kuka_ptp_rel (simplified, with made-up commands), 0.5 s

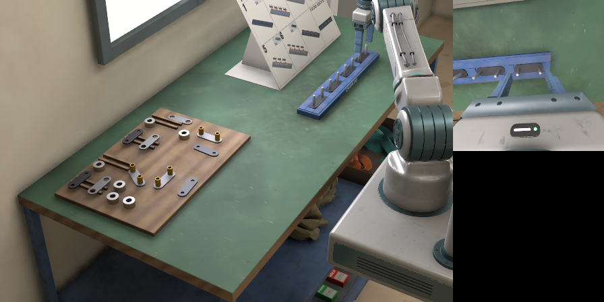R joints 55 67 -8 36 7 77 -60, 443 -606 71, 0 -1 -100, 0 -100 1, 70. Torso joints 493. Base. Camera -254 1257 1058, 44 -69 -58, -85 -53 -2

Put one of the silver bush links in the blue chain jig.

PTP_REL {A1 -4.19, A2 -10.83, A3 -0.11, A4 19.14, A5 -0.36, A6 -8.30, A7 1.88}
GRIP(77.3)
